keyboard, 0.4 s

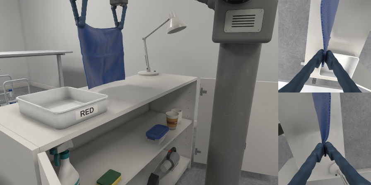R -112 -78 1144, 0 100 -1, -81 1 58, 3. L -269 -79 927, 0 100 0, 83 0 -56, 2. Camera 1035, 0 26 97, 100 0 0

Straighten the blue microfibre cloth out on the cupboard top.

R> a1 x3 L> w1 x1
